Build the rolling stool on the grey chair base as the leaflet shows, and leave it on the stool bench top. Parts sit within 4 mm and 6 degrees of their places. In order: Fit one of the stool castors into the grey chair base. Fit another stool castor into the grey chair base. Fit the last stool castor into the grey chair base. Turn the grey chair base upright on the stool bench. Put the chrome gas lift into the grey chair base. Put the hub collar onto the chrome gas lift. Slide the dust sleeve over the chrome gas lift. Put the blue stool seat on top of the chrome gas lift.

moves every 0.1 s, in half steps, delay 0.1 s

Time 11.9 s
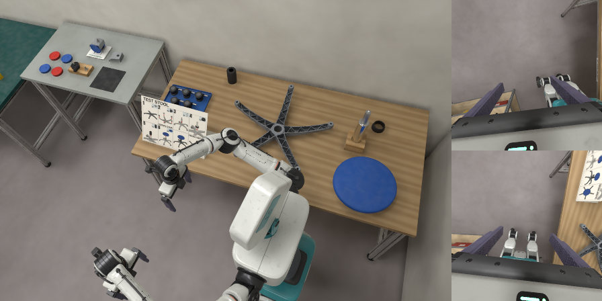C560 R418833386501600500539499592128e467800431 L386824301500600500539500592128e442779256

R501500502 B500500514
B500500508
B501500502
B506500500
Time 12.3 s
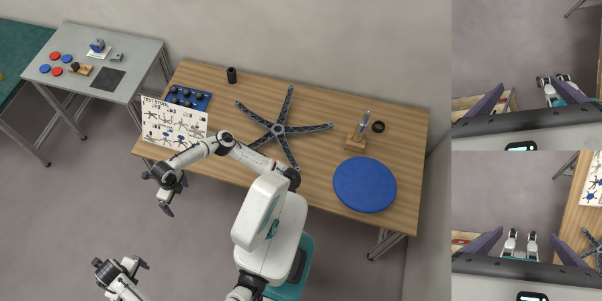C560 R417833383501600500536500593128e465800430 L387824297500600500536500593128e444779254

R499500503 B514500500
B523500500
B532500500
B539500500
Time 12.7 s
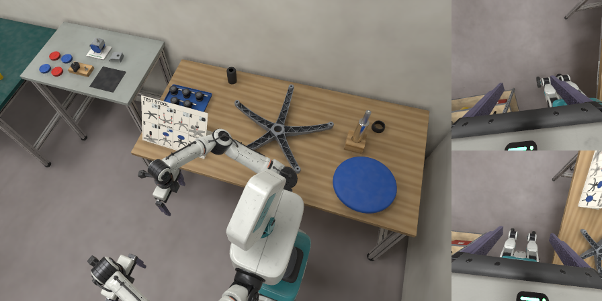C560 R412833385500600500536500593128e459800432 L382824299500600500536500593128e439779256

B545500500
L498500501 B551500500
B557500500
B561500500
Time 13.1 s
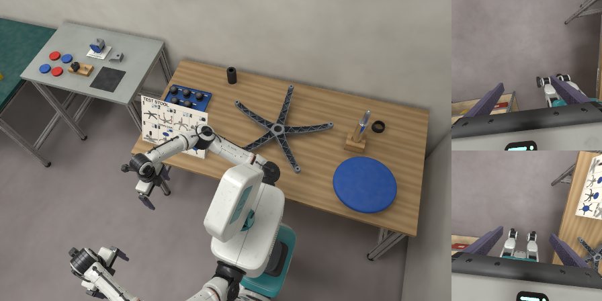C560 R394833392501600500536500593128e441800439 L364824306500600500536500593128e421779264

B564500500
B567500500
B568500500
B568500500
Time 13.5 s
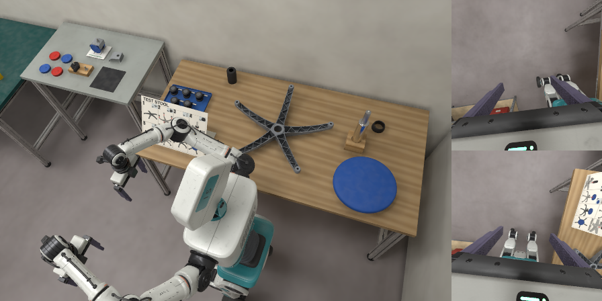C560 R367833403501600500536500593128e415800449 L337824317500600500536500593128e394779274

B568500500
B567500500
B564500500
B559500500
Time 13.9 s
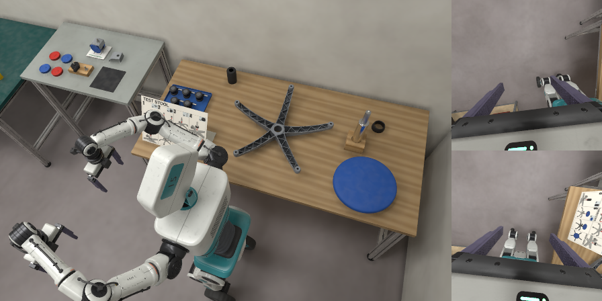C560 R338833414501600500536500593128e386800461 L309824328500600500536500593128e366779285

B554500500
B549500500
B544500500
B537500500
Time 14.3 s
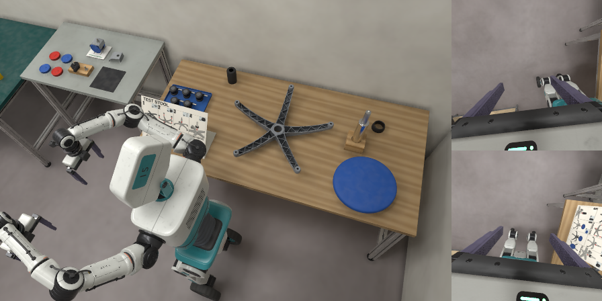C560 R313833424501600500536500593128e359800471 L283824338500600500536500593128e338779296

B529500500
B520500500
B512500500
hold
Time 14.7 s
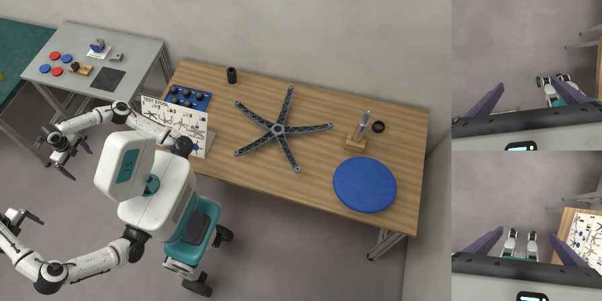C560 R303833428501600500536500593128e351800474 L273824342500600500536500593128e330779299

B501500497
B502500491
B504500484
B505500478
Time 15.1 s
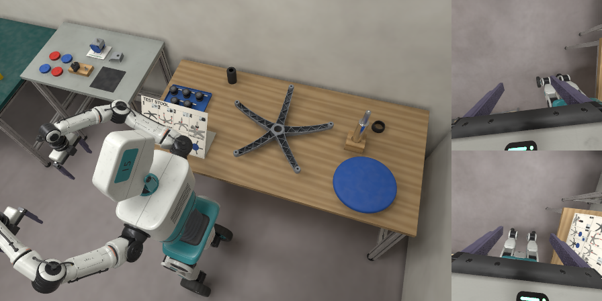C560 R302833429501600500537500593128e350800476 L272824344500600500537500593128e328779300

L499502503 B507500473
L501500502 B508500467
B509500461
B511500456
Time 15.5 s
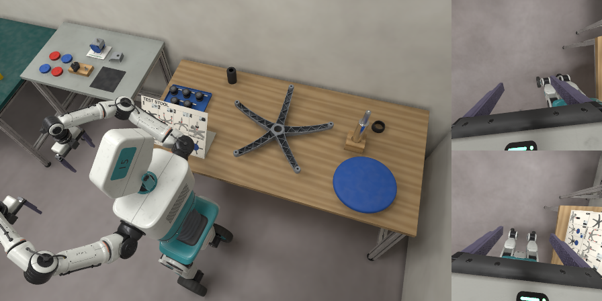C560 R304833439501600500545500590128e355800481 L266824356500600500545500589128e318778308

R501500502 B512499451
L499500501 B513499446
L500500503 B514499441
B514499437
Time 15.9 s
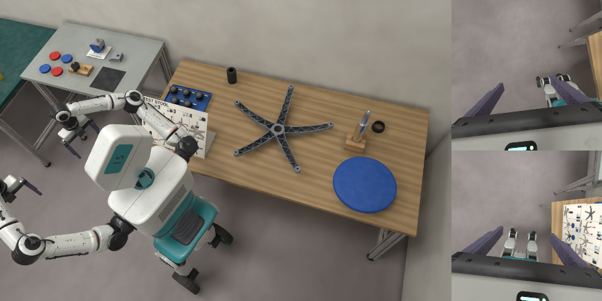C560 R308833455501600500557500582128e366800489 L258824379500600500558500582128e303778324

B515499433
R502500501 B516499430
B517499427
L499500502 B518499424
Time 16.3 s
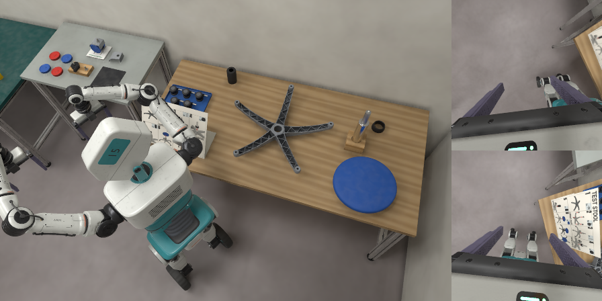C560 R320833479501600500575500566128e386800500 L253824417500600500575500566128e282778357

B519499421
B519499420
B519498418
B519498417
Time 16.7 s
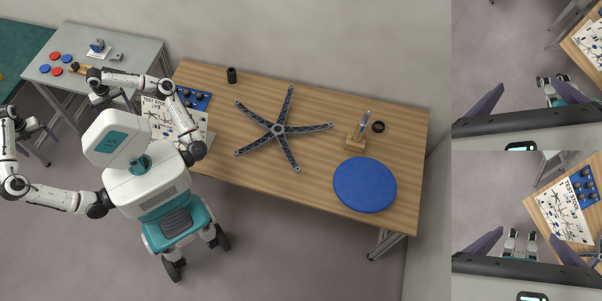C560 R335833498501600500587500549128e402800504 L257824452500600500587500549128e273778383

B519498417
L502500500 B519499417
B519499417
B519499418
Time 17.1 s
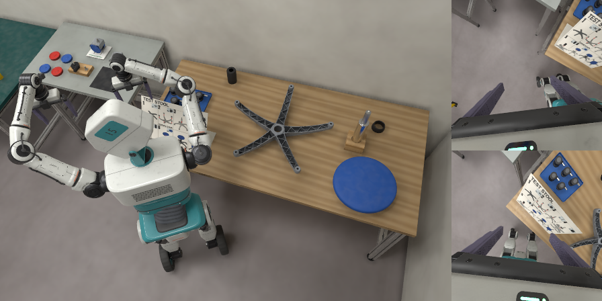C560 R358833516500600499597500525128e424800504 L271824491500600500597500525128e269778420

B519498420
B518498421
B518499423
B517499426
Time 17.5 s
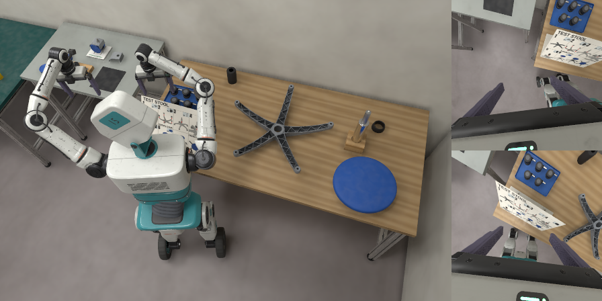C560 R385833527500600499600500500128e446800499 L294824525500600500600500500128e275778456

B517499429
B516499432
B515499436
B513499441
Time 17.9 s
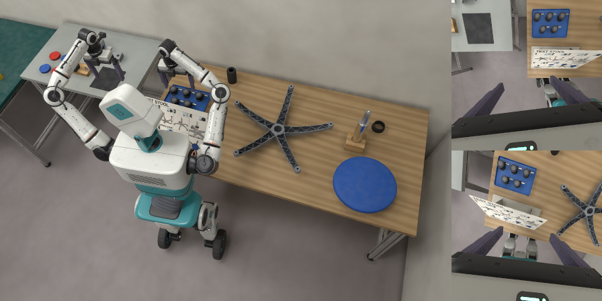C560 R410833531500600499597500478128e463800491 L321824549500600500597500477128e286778487

L497498499 B512500445
B512500449
R498500501 B511500454
L500502500 B510499460
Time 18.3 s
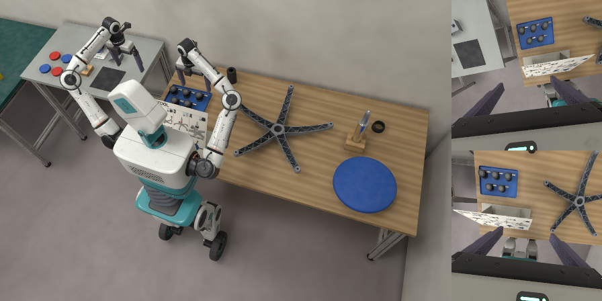C560 R429833530500600499592500461128e475800481 L345824563500600500592500461128e300778508

B508499466
B506500471
B505500477
R497500500 L497500500 B504500483
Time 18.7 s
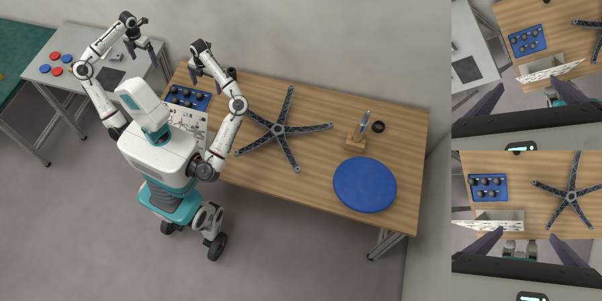C560 R442833528500600499587500451128e481800474 L361824570500600500587500451128e311778520

R499500501 L497500500 B503500489
hold
hold
hold
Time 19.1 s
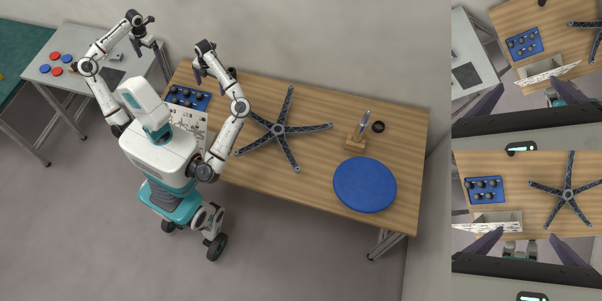C560 R446833528500600499585500448128e483800472 L366824572500600500585500448128e314779523

hold
R500500500
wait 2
E496500
E478502
E449506
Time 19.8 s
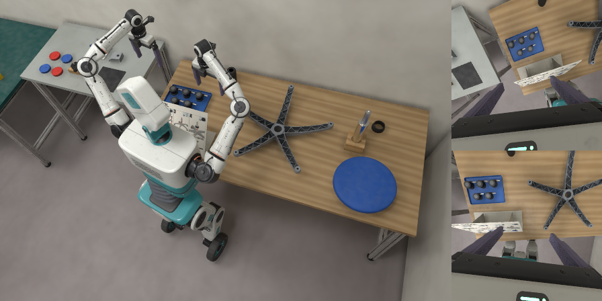C560 R445833527500600499586500448128e483800472 L366824572500600500585500448128e314779523

E416510
E386513
E365515
E354517
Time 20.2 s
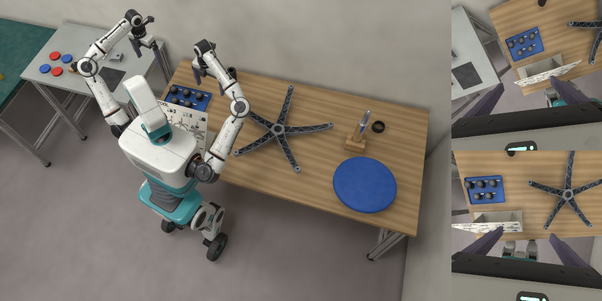C560 R445833527500600499586500448128e483800472 L366824572500600500585500448128e314779523

E355517
E367515
E390512
E421509
